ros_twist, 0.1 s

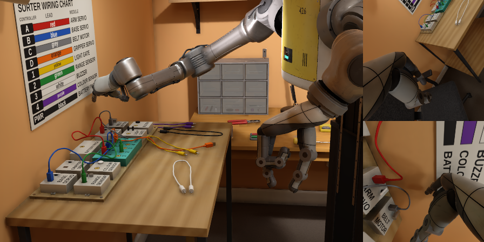R 636 -510 146, -21 -74 -65, 95 -31 6, 72, tips 9 -10 133, 16 109 135, 7 47 81, -11 44 71. L 399 519 224, 12 12 -98, -70 71 0, 10, tips 15 -32 134, 17 -69 135, 7 -47 80, -11 -43 71. Base. Camera 703 1172 545, -19 -94 -28, -98 21 -4

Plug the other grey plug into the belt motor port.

right_twist: {linear: {x: 0.003, y: 0.008, z: 0.002}, angular: {x: 0.00, y: 0.00, z: 0.00}}
right_gripper: {position: 0.083}
right_thumb: {thumb_x: 0.000, thumb_y: 0.000, thumb_z: 0.000}
right_index: {index_x: 0.001, index_y: 0.013, index_z: -0.006}
right_middle: {middle_x: 0.000, middle_y: 0.000, middle_z: 0.000}
right_ring: {ring_x: 0.000, ring_y: 0.000, ring_z: 0.000}
left_twist: {linear: {x: 0.000, y: 0.006, z: -0.003}, angular: {x: 0.00, y: 0.00, z: 0.00}}
left_gripper: {position: 0.010}
left_thumb: {thumb_x: 0.000, thumb_y: 0.000, thumb_z: 0.000}
left_index: {index_x: 0.000, index_y: 0.000, index_z: 0.000}
left_middle: {middle_x: 0.000, middle_y: 0.000, middle_z: 0.000}
left_ring: {ring_x: 0.000, ring_y: 0.000, ring_z: 0.000}
cmd_vel: {linear: {x: -0.003, y: -0.013}, angular: {z: -0.02}}
